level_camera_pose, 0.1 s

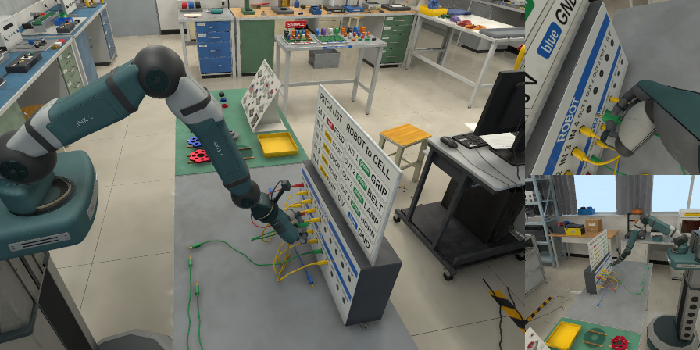R 129 699 721, 59 46 66, 29 64 -71, 2, tips 18 34 106, 18 58 108, 6 45 63. Base. Camera 889, 1 58 81, 100 -1 0
R532675430559546566529564429002t500500500i500500500m500500500 B500500500

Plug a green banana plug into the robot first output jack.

R537680431559546566529564429000t501510495i502489494
